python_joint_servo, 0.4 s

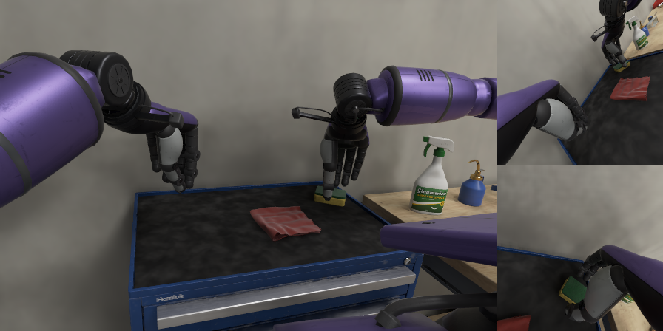R joints 107 6 -96 80 -114 98 -76, 858 -2 52, 0 0 -100, 84 -55 0, 90, tips 26 23 218, 37 140 220, 7 140 219, -22 141 213, -48 145 191. L joints 70 75 -45 112 91 -59 0, 754 470 135, 21 -15 -97, -80 54 -26, 0, tips 25 -73 217, 37 -92 220, 7 -91 219, -22 -92 213, -48 -95 191. Torso joints 391. Camera 12 541 431, 90 -29 -32, -29 -96 5
right.servo_j([1.864, 0.105, -1.671, 1.393, -1.983, 1.711, -1.320])
right.gripper.move(0.090)
right.move_thumb(0.026, 0.023, 0.218)
right.move_index(0.037, 0.140, 0.220)
right.move_middle(0.007, 0.140, 0.219)
right.move_ring(-0.022, 0.141, 0.213)
right.move_little(-0.048, 0.145, 0.191)
left.servo_j([1.213, 1.310, -0.791, 1.951, 1.588, -1.023, 0.005])
left.gripper.move(0.000)
left.move_thumb(0.025, -0.073, 0.217)
left.move_index(0.037, -0.092, 0.220)
left.move_middle(0.007, -0.091, 0.219)
left.move_ring(-0.022, -0.092, 0.213)
left.move_little(-0.048, -0.095, 0.191)
torso.move(0.391)

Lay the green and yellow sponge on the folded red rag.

right.servo_j([1.844, 0.108, -1.680, 1.402, -1.999, 1.699, -1.306])
right.move_thumb(0.027, 0.024, 0.218)
right.move_middle(0.007, 0.140, 0.220)
right.move_little(-0.049, 0.145, 0.191)
left.servo_j([1.215, 1.310, -0.790, 1.951, 1.590, -1.025, 0.005])
left.move_thumb(0.027, -0.074, 0.216)
left.move_index(0.038, -0.090, 0.219)
left.move_middle(0.007, -0.090, 0.219)
